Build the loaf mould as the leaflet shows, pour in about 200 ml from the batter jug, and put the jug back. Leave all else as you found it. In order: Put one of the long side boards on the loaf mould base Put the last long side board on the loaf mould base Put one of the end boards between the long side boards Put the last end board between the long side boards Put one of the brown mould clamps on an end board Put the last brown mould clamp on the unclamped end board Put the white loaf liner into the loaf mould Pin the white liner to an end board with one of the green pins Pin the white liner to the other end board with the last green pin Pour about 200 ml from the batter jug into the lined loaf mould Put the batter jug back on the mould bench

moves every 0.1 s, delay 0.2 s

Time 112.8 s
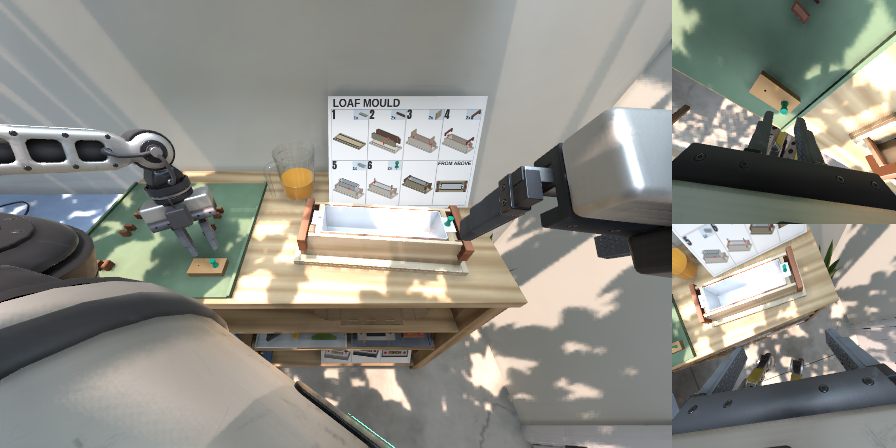C548 R547541283507591540599500483110e602477221 L430599321511597477590500543030e383518282 E530548

L501519497
L502519497
L502516497
L501513497
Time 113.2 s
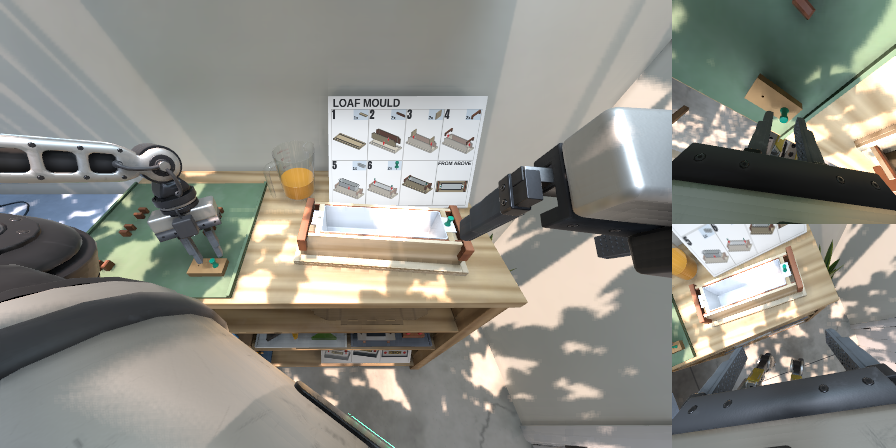C548 R547541283507591540599500483110e602477221 L430606320511597476590500543030e383518284 E530548

L501507498
hold
hold
L500500500500500500470
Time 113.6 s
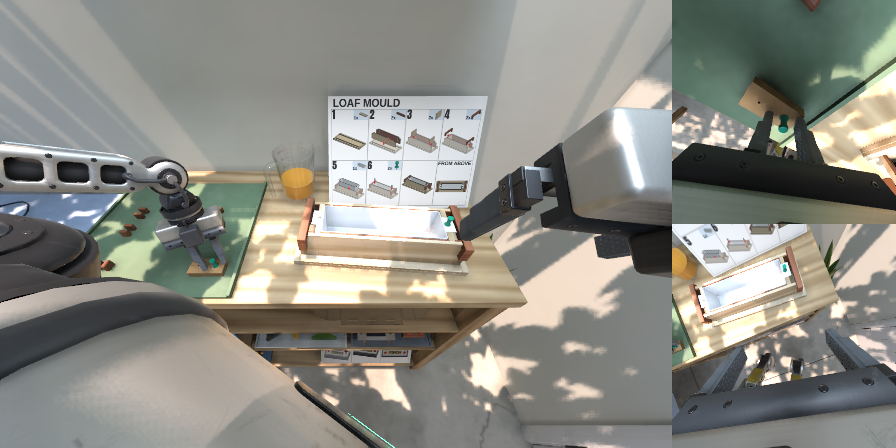C548 R547541283507591540599500483110e602477221 L431611319511597477590500543030e384519286 E530548

hold
hold
hold
L500500500
